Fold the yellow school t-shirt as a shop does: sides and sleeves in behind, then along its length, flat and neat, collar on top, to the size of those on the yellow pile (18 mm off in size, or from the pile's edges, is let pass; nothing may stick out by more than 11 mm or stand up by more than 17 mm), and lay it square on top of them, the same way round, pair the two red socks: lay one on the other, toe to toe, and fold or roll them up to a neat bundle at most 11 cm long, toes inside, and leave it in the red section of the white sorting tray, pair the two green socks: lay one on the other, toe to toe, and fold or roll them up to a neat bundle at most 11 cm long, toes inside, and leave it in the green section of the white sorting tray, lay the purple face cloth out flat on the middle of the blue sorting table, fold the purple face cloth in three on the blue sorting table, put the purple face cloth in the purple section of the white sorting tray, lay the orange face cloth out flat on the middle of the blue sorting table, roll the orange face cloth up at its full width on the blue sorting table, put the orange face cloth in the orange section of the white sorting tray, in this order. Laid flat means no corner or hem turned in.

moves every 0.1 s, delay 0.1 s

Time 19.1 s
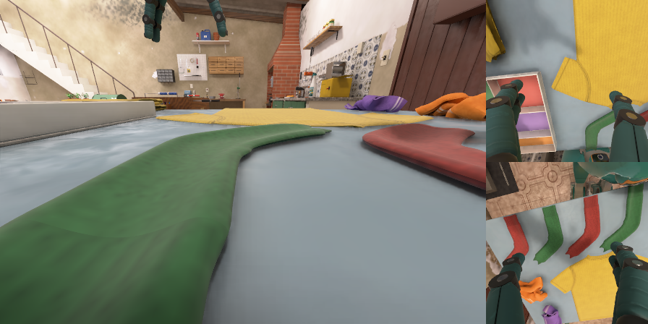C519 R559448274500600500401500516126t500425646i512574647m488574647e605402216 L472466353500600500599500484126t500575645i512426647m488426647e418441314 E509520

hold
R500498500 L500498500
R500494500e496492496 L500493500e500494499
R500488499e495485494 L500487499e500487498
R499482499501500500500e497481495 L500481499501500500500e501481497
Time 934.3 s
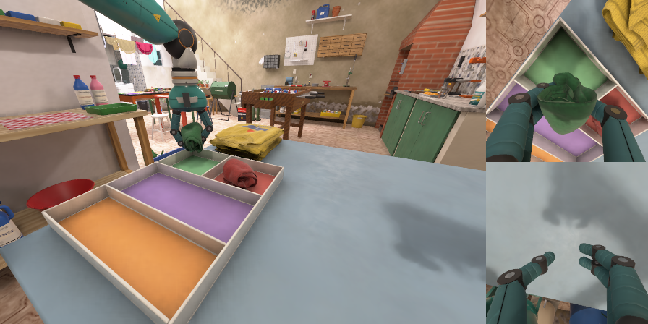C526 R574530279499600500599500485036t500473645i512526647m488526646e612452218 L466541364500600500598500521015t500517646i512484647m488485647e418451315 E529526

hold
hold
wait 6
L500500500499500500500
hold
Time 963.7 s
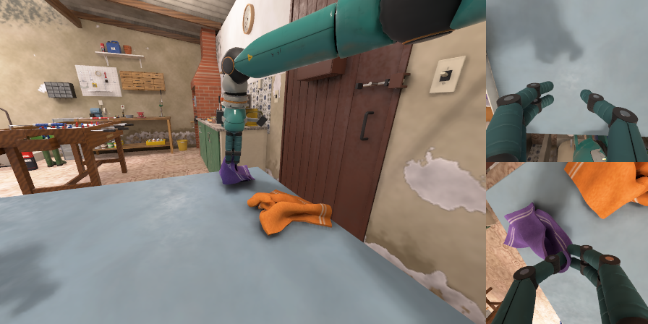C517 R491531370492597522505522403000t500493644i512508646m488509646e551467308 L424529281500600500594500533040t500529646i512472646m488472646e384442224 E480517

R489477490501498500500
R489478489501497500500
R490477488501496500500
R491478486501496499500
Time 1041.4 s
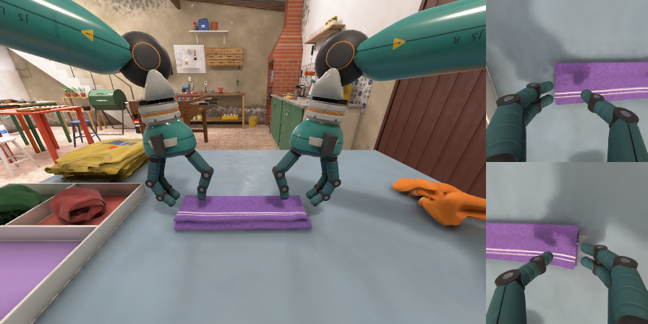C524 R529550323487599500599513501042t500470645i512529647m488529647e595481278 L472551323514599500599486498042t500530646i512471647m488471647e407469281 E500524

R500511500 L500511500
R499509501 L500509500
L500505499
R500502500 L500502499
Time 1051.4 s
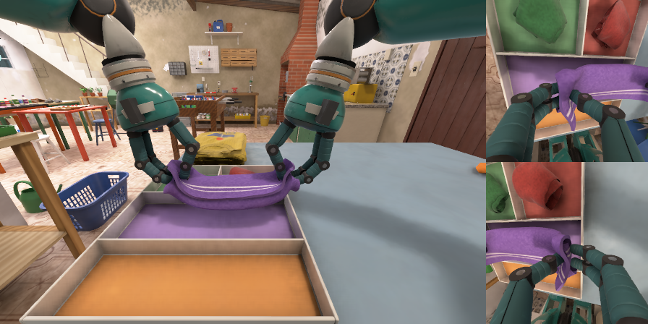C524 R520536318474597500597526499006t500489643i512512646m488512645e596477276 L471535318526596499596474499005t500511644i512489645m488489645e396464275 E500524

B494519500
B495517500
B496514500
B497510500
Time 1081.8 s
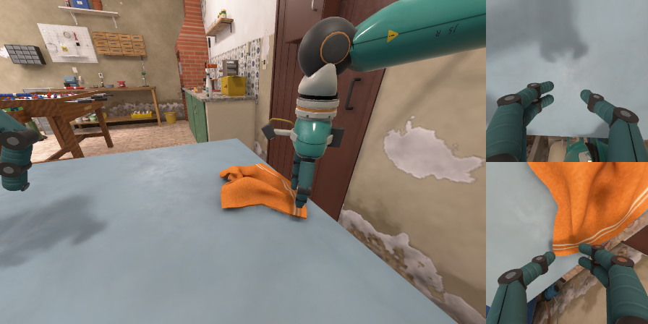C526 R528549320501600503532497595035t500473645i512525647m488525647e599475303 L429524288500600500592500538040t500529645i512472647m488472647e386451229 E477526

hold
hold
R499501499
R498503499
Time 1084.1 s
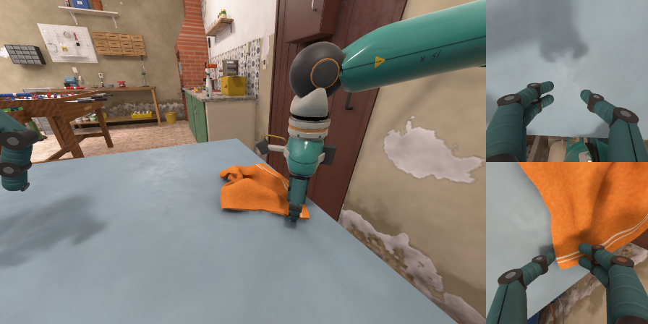C526 R526556318502600503535496594034t500473645i512525647m488525646e597480303 L429524288500600500592500538040t500529645i512472647m488472647e386451229 E477526

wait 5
Rm500501501
hold
hold
R500502500500500500500
hold
R500501500501500500500t500502500i500498500m500498500
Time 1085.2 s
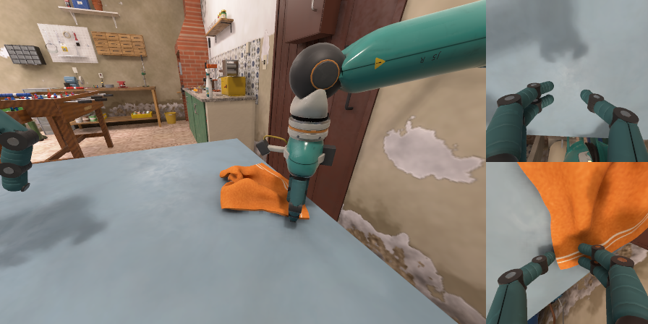C526 R526557318502600504535496594034t500473645i512525647m488525647e597480304 L429524288500600500592500538040t500529645i512472647m488472647e386451229 E477526

R500502501t500507499i500495499m500495499
R501502502t500511497i500492498m500492498
Rt500511497i500491498m500491498
R501501501t500508497i500492498m500492498
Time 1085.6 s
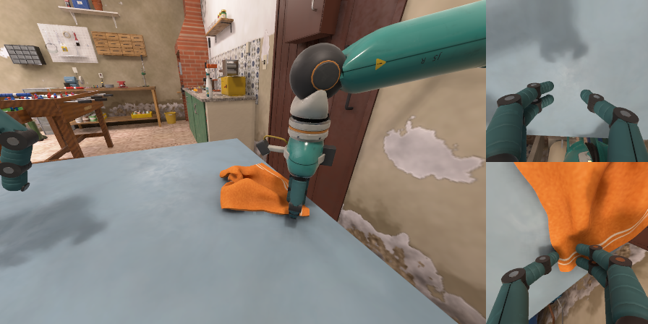C526 R526557319502600505535495594018t500483643i512518645m488518645e597480303 L429524288500600500592500538040t500529645i512472647m488472647e386451229 E477526

R501501502t500505499i500494499m500494499
R501502502t500504499i500495499m500495499
R500501502t500503500
R500501502t500503500i500497500m500496500
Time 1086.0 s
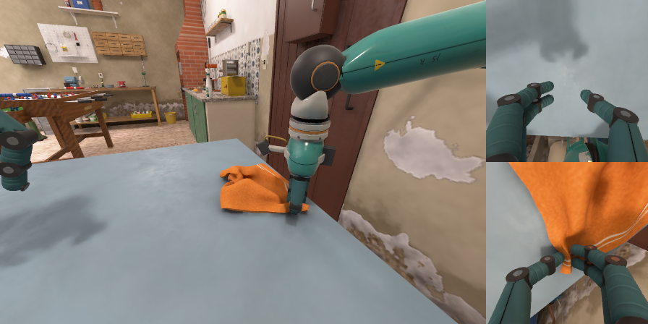C526 R527557320502600505535495594007t500489642i512512644m488512644e597480303 L429524288500600500592500538040t500529645i512472647m488472647e386451229 E477526

R501502502t500503500i500497500
Ri500497500m500497500
R501502502t500504499i500497500m500497500
R501502502i500497500m500497500
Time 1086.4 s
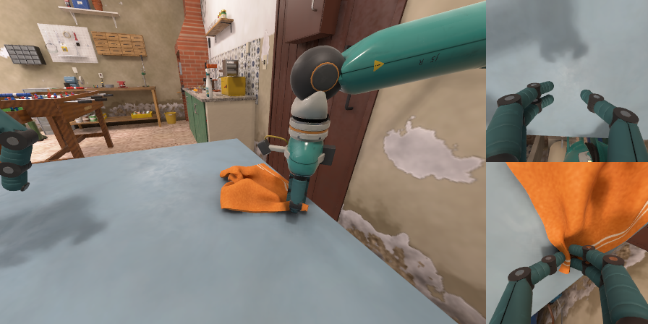C526 R527557320502600505535495594004t500489643i512510644m488510644e597480303 L429524288500600500592500538040t500529645i512472647m488472647e386451229 E477526

R501502502i500497500m500497500
R501502503t500505499
R501502503m500497499
Rt500506498i500497499
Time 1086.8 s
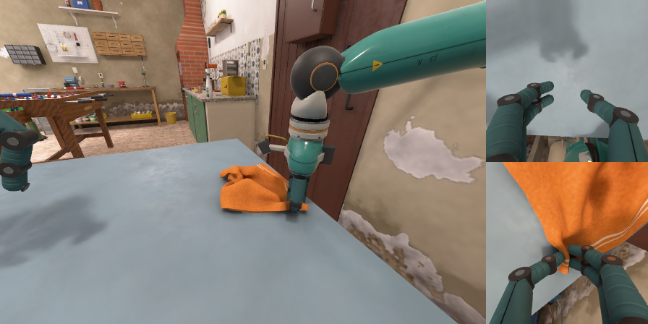C526 R527557321502600505535495594003t500489643i512509644m488509644e597480303 L429524288500600500592500538040t500529645i512472647m488472647e386451229 E477526

Rt500506498i500496499m500497499
R501502501
R501501501
hold
R501502501m500496499
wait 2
R499496501
R498490501499500500500t500507497
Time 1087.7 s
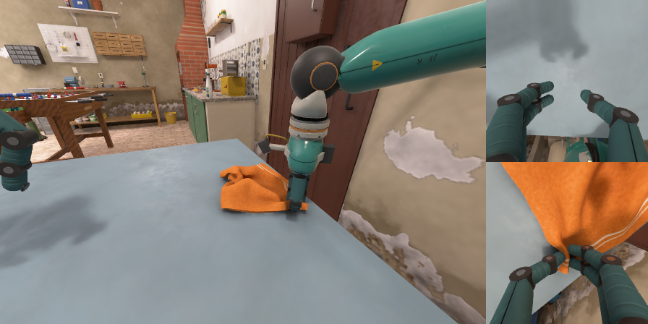C526 R527556321502600505535495594002t500489644i512509645m488509645e597480303 L429524288500600500592500538040t500529645i512472647m488472647e386451229 E477526

R496481502
R494475501499501500500i500496499
R491473501498504500500
R490475501498506500500
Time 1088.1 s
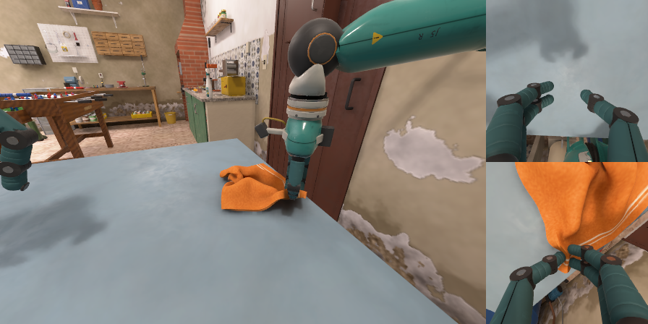C526 R525548322501600503536496593002t500490644i512509645m488509645e596477304 L429524288500600500592500538040t500529645i512472647m488472647e386451229 E477526

R488476502499507500500
R487476503499507500500
R486475503499507501500
R487476503499507501500
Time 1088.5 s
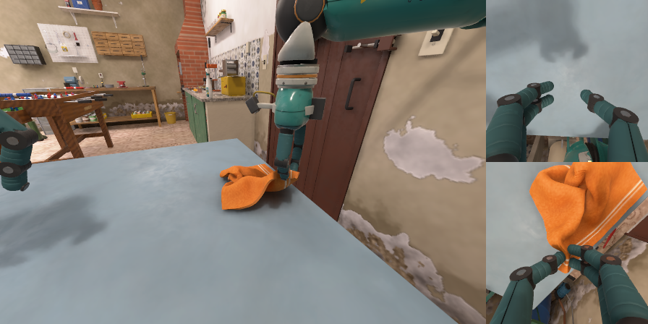C526 R519536323501600501547499589002t500490644i512509645m488509645e591472306 L429524288500600500592500538040t500529645i512472647m488472647e386451229 E477526

R487477503499507500500
R486475503499507500500
R486475502499507500500
R487476502500507500500
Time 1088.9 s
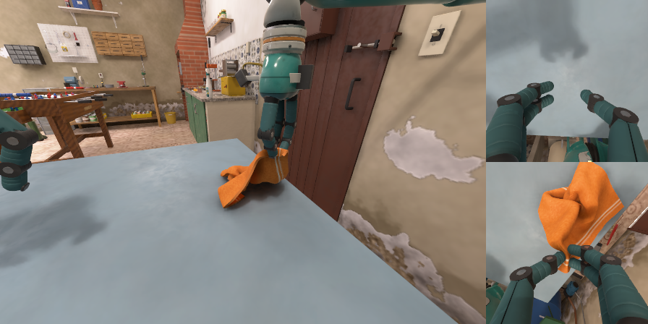C526 R513526324501600500556500583002t500490644i512509645m488509645e586468308 L429524288500600500592500538040t500529645i512472647m488472647e386451229 E477526

R487476502500507500500
R487476502500507500500
R487477501500508500500
R487476501500508500500
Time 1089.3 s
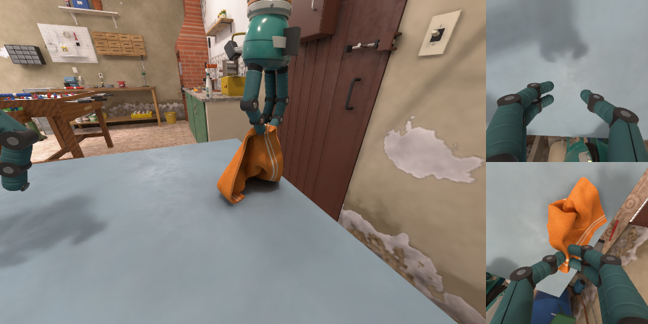C526 R508515325501600500564500576002t500490644i512509645m488509645e580464310 L429524288500600500592500538040t500529645i512472647m488472647e386451229 E477526

R486476501500507500500
R486477501500507500500
R487477500500508500500
R487476500500508500500m500495499
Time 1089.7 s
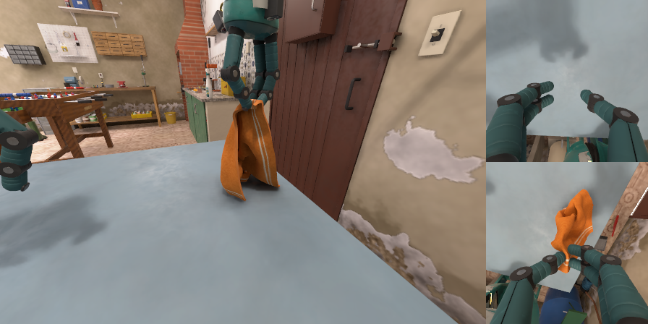C526 R502505325501600500573500569002t500490644i512509645m488509645e574459311 L429524288500600500592500538040t500529645i512472647m488472647e386451229 E477526

R488475499500508500500
R488474499500508500500e487483499
R488474499501507500500i500495498e488478497
R488475499501507501500e489476496
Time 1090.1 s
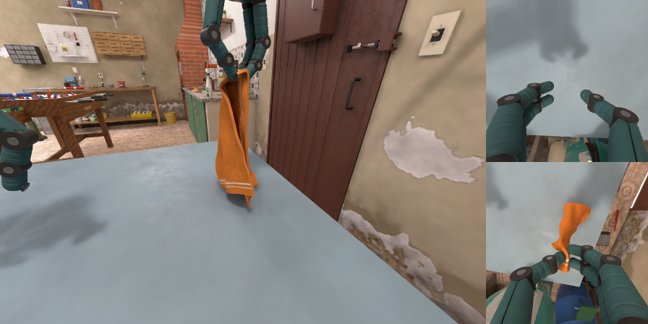C526 R497494325500600500580500560002t500490644i512509645m488508645e568452310 L429524288500600500592500538040t500529645i512472647m488472647e386451229 E477526

R488475499502508501500e489479496
R488475499502508501500e488483497
R489473499502507501500e489480495
R490473499502507501500e491476493
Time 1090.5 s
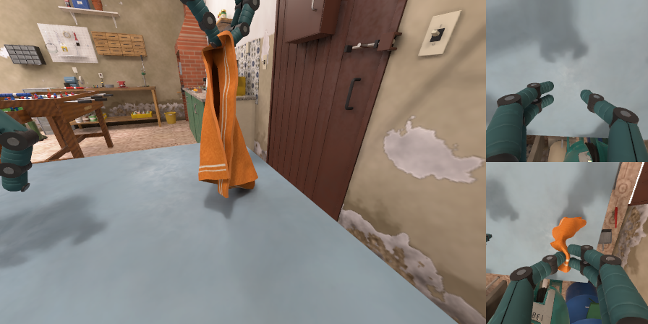C526 R492484324500600502586499551002t500490644i512509645m488508645e563444309 L429524288500600500592500538040t500529645i512472647m488472647e386451229 E477526

R499500500500500500500 L500500500
hold
hold
hold
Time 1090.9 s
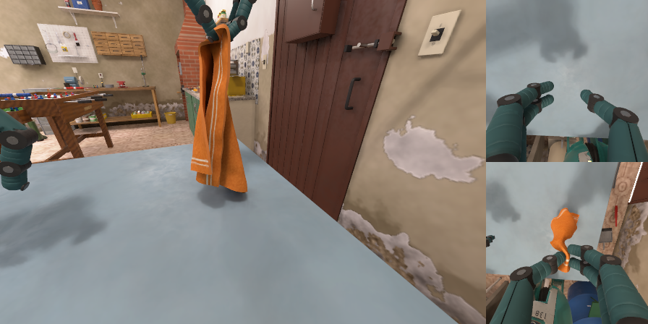C526 R492484324500600502586500551002t500490644i512509645m488508645e563444309 L429524288500600501592500538040t500529645i512472647m488472647e385451229 E477526

hold
R499500500
Re499504501 L499501500
hold
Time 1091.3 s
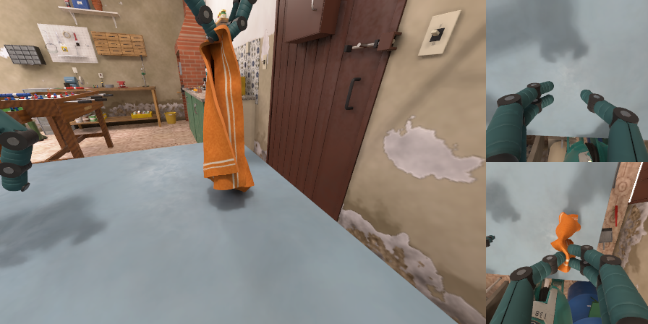C526 R492484324499600502586499551002t500490644i512509645m488508645e563445309 L429524288500600500592500538040t500529645i512472647m488472647e386451229 E477526

Re498509503
hold
hold
hold
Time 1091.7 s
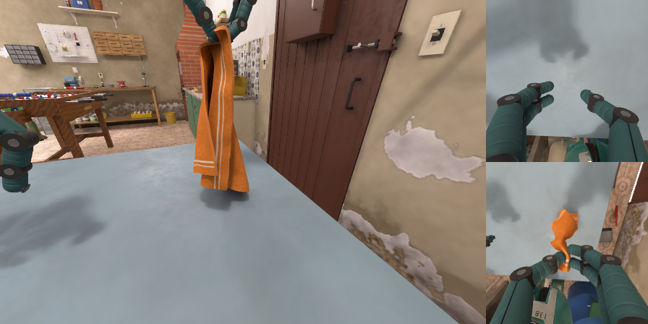C526 R492484324500600502586500551002t500490644i512509645m488508645e563447310 L429524288500600500592500538040t500529645i512472647m488472647e386451229 E477526

hold
hold
hold
hold
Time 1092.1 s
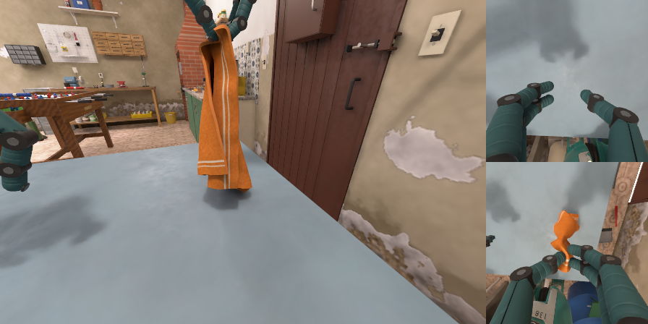C526 R492484324500600502586499551002t500490644i512509645m488508645e563447310 L429524288500600500592500538040t500529645i512472647m488472647e386451229 E477526

hold
hold
hold
hold
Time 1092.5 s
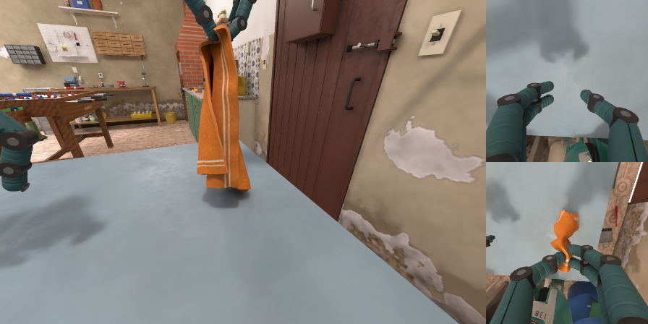C526 R492484324500600502586499551002t500490644i512509645m488508645e563447310 L429524288500600500592500538040t500529645i512472647m488472647e386451229 E477526

hold
E493491
E472467
E444437
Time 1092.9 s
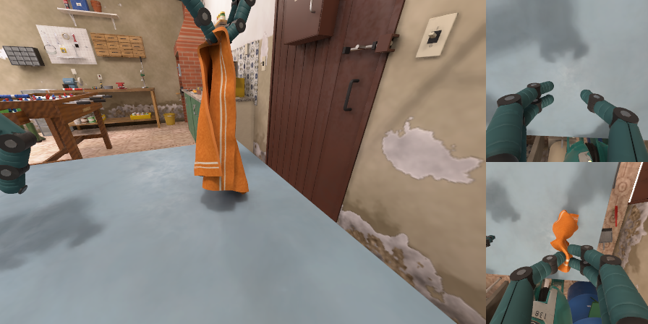C523 R489485324499600502584499554002t500490644i512509645m488508645e560448311 L427525286500600500591500541040t500529645i512472647m488472647e386452225 E475524

E423414
E420411
E438430
hold
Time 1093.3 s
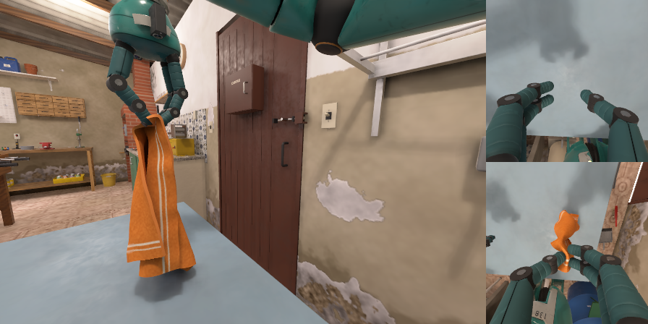C503 R459493316499600502564499577002t500490644i512509645m488508645e531456326 L412533261500600500574500567040t500529645i512472647m488472647e392461190 E457504

hold
hold
hold
hold
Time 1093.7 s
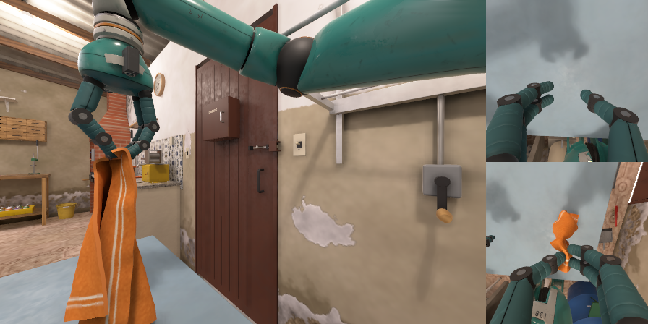C500 R454495314499600501559499580002t500490644i512509645m488508645e525457328 L411535256500600500570500571040t500529645i512472647m488472647e394462185 E454500

hold
hold
hold
hold
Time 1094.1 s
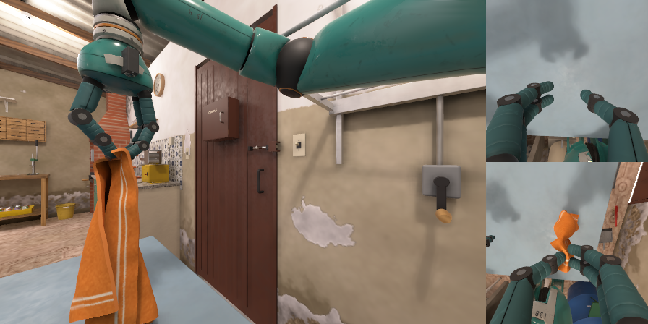C500 R454495314499600501559499580002t500490644i512509645m488508645e525457328 L411535256500600500570500571040t500529645i512472647m488472647e394462185 E454500

hold
hold
hold
hold
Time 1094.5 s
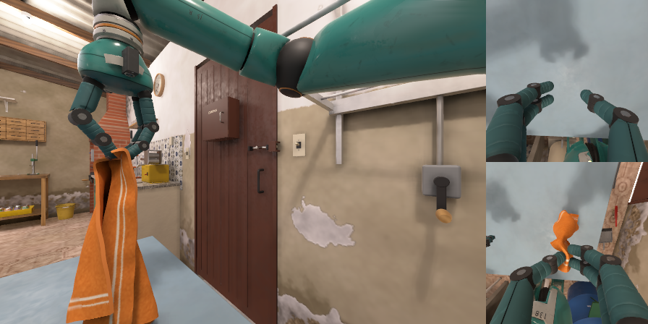C500 R454495314499600501559499580002t500490644i512509645m488508645e525457328 L411535256500600500570500571040t500529645i512472647m488472647e394462185 E454500

Re496512501
Re492522502
Re490524501
Re491522500
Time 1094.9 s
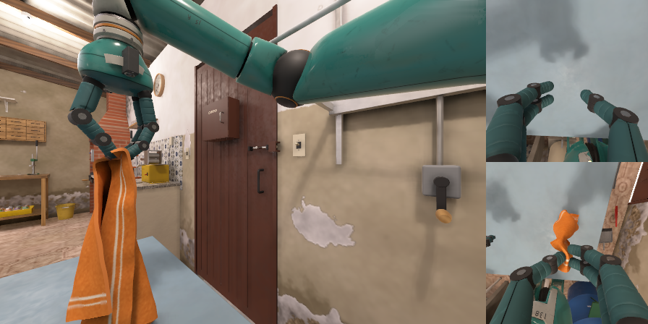C500 R454495314499600501559500580002t500490644i512509645m488508645e524462328 L411535256500600500570500571040t500529645i512472647m488472647e394462185 E454500

Re493516499
hold
hold
hold
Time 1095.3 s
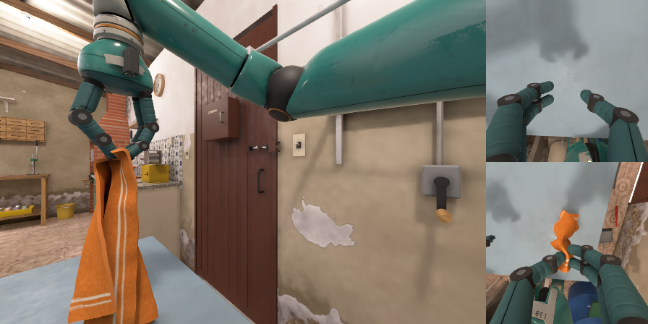C500 R454495314499600501559500580002t500490644i512509645m488508645e521469328 L411535256500600500570500571040t500529645i512472647m488472647e394462185 E454500

hold
hold
B500502500
B500506500
B500511499
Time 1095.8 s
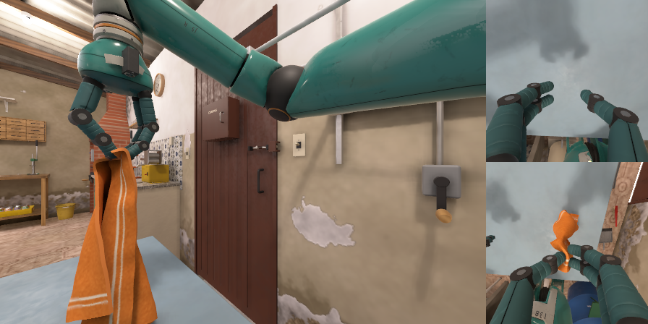C500 R454495314499600501559500580002t500490644i512509645m488508645e520469328 L411535256500600500570500571040t500529645i512472647m488472647e393462184 E454500

B500516499
B501520499
B501524499
B500527499
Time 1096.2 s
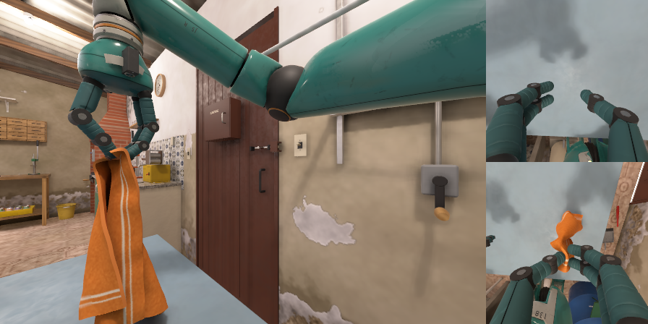C500 R454495314499600501559500580002t500490644i512509645m488508645e520469327 L411535256500600500570500571040t500529645i512472647m488472647e393462184 E454500

B500530499
B501533499
B501535498
B501537498
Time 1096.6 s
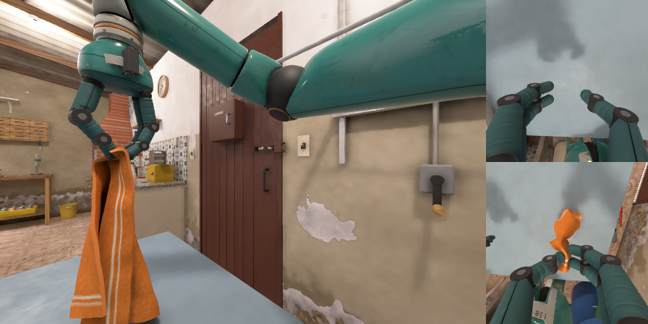C500 R454495314499600501559500580002t500490644i512509645m488508645e519469327 L411535256500600500570500571040t500529645i512472647m488472647e392462183 E454500

B500538498
B500538499
B501538499
B501537498
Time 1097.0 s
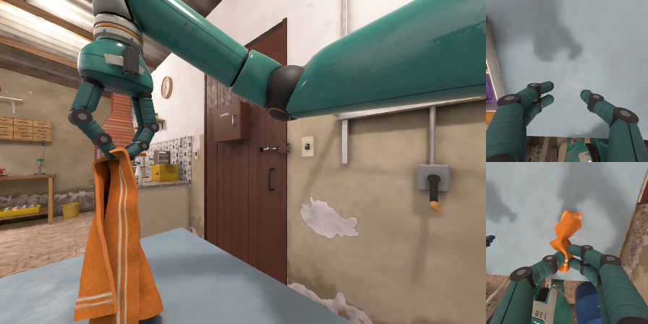C500 R454495314499600502559500580002t500490644i512509645m488508645e519469327 L411535256500600500570500571040t500529645i512472647m488472647e392462183 E454500

B501536498
B501534499
B500532499
B500530499
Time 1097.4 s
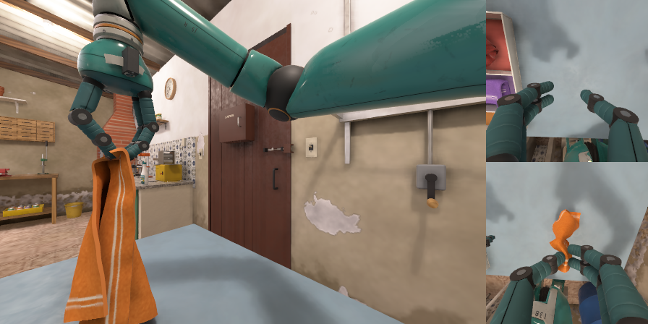C500 R454495314499600502559499580002t500490644i512509645m488508645e520469327 L411535256500600500570499571040t500529645i512472647m488472647e393462184 E454500

B500527499
B501523499
B501519499
B500514499
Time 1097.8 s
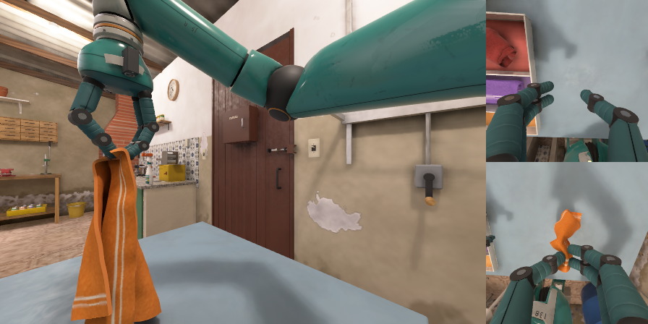C500 R454495314499600502559499580002t500490644i512509645m488508645e521469328 L411535256500600501570499571040t500529645i512472647m488472647e394462185 E454500

B500510499
B500506500
hold
hold
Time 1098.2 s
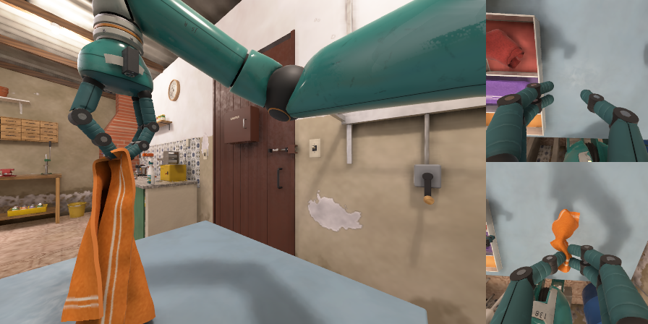C500 R454495314499600502559499580002t500490644i512509645m488508645e521469328 L411535256500600501570499571040t500529645i512472647m488472647e394462185 E454500

hold
hold
hold
hold
